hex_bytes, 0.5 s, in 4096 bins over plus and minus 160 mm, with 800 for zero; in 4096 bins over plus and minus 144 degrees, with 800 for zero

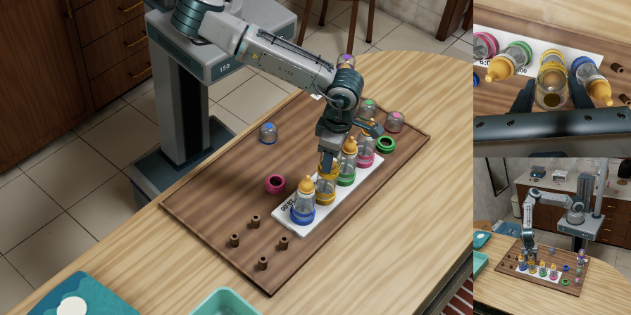R 236 1092 942, 0 100 0, -42 0 -91, 50. Base. Camera 1260, 1 76 65, 100 -1 0

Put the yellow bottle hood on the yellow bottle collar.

80080185D800800800A1E800800800
